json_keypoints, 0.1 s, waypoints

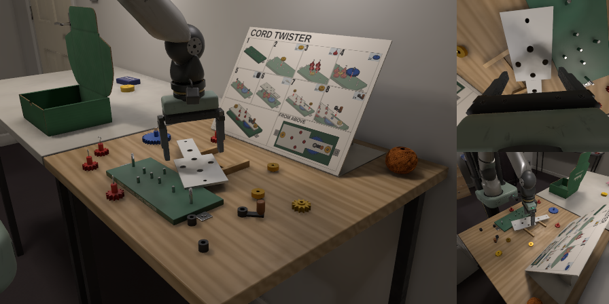R 518 -39 48, 4 0 -100, -91 41 -4, 106. Camera 49 -727 383, 59 72 -38, 77 -64 -2
{"arm": {"points": [513.4, -39.2, 168.2, 575.7, -64.9, 50.7, 460.9, -13.2, 46.0]}}

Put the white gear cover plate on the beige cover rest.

{"arm": {"points": [515.8, -37.7, 151.1, 577.2, -64.4, 33.3, 462.7, -11.9, 29.2]}}
